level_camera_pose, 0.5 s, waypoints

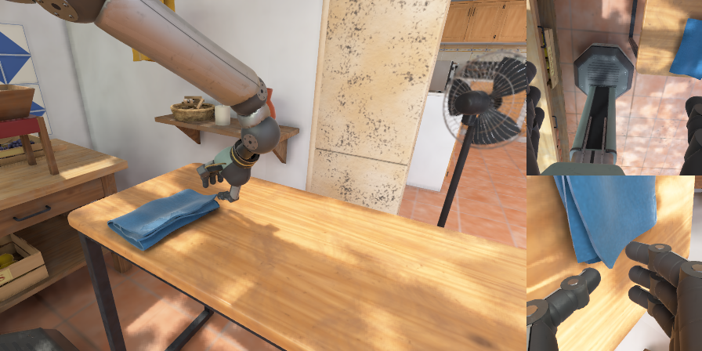R -108 310 647, -46 74 50, -51 -68 53, 25, tips 0 -22 145, 23 19 147, 0 21 146, -23 20 146. L -504 -153 848, 0 100 0, 85 0 -52, 126, tips 0 76 145, 23 -74 147, 0 -74 147, -23 -74 147. Camera 1154, 1 39 92, 100 -2 0
R473577412454574550449432553025t500500500i500500500m500500500r500500500 L374462462500600500585500448126t500500500i500500500m500500500r500500500

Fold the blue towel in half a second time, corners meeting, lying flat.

R473582413446556563463417542022t500501501i500501500m500499500r500498500
